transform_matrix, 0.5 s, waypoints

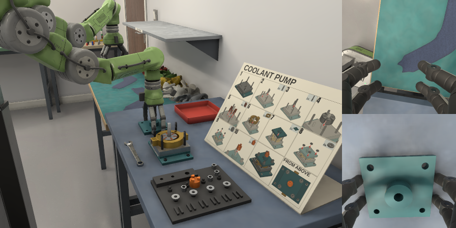R 446 136 15, 0 0 -100, 18 -98 0, 102, tips 19 -59 147, 18 59 147, -18 59 147, -18 -60 147. L 296 560 170, 0 0 -100, 92 39 0, 55, tips 19 35 146, 18 -36 146, -18 -35 147, -18 35 146. Base. Camera 369 -899 481, 13 92 -38, 99 -14 -1
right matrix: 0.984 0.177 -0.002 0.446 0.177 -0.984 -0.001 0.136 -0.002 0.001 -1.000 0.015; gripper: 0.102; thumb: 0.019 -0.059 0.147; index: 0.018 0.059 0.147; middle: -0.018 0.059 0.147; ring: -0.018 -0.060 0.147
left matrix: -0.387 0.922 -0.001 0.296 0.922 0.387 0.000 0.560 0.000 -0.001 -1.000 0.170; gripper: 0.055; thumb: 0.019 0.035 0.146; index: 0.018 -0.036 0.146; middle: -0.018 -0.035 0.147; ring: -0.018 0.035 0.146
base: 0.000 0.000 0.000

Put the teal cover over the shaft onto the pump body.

right matrix: 0.984 0.177 -0.002 0.446 0.177 -0.984 -0.002 0.135 -0.002 0.002 -1.000 0.023; gripper: 0.083; thumb: 0.019 -0.022 0.145; index: 0.018 0.004 0.138; middle: -0.018 0.004 0.138; ring: -0.018 -0.005 0.139
left matrix: -0.387 0.922 0.000 0.296 0.922 0.387 0.000 0.560 0.000 -0.001 -1.000 0.170
